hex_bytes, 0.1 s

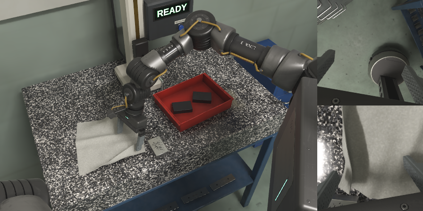R -122 898 698, -18 96 -21, -67 4 74, 104. L -249 673 171, 0 100 0, 32 0 95, 110. Camera 940, -1 72 69, 100 1 0

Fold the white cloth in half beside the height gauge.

87A8287AB7CB8088A2422800800800800800800000
